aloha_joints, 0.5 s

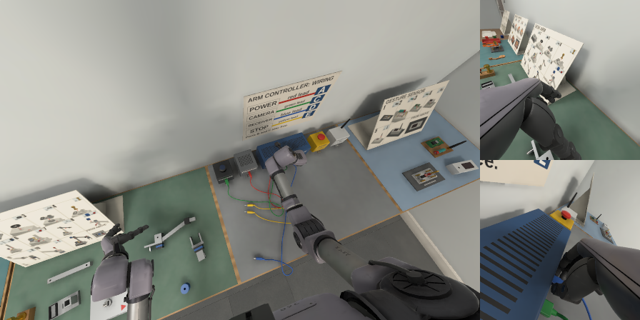R joints 12 3 73 -36 -81 93, 481 -411 850, 7 -4 -100, 4 -100 4, 11, tips 14 32 124, 21 58 125, 5 59 125, -12 42 56, -28 39 51. L joints -28 19 132 -13 -70 103, 367 370 993, 54 -29 -79, -28 -95 15, 96, tips 15 12 123, 26 -105 124, 5 -106 125, -16 -106 122, -40 -102 103. Torso joints 565. Base. Head -18 65. Camera 217 -19 1656, 40 -13 -91, -31 -95 0
[-0.491, 0.330, 2.310, -0.225, -1.219, 1.805, 1.00, 0.015, 0.012, 0.123, 0.026, -0.105, 0.124, 0.005, -0.106, 0.125, -0.016, -0.106, 0.122, -0.040, -0.102, 0.103, 0.211, 0.060, 1.266, -0.637, -1.407, 1.628, 0.12, 0.014, 0.032, 0.124, 0.021, 0.058, 0.125, 0.005, 0.059, 0.125, -0.012, 0.042, 0.056, -0.028, 0.039, 0.051, 0.565, 0.000, 0.000, 0.000, -0.314, 1.135]

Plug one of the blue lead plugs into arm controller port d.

[-0.491, 0.329, 2.310, -0.225, -1.219, 1.805, 1.00, 0.015, 0.012, 0.123, 0.026, -0.105, 0.124, 0.005, -0.106, 0.125, -0.016, -0.106, 0.122, -0.040, -0.102, 0.103, 0.199, 0.059, 1.286, -0.637, -1.413, 1.625, 0.01, 0.017, 0.055, 0.116, 0.020, 0.046, 0.120, 0.005, 0.049, 0.120, -0.011, 0.041, 0.057, -0.027, 0.039, 0.051, 0.565, 0.000, 0.000, 0.000, -0.314, 1.135]
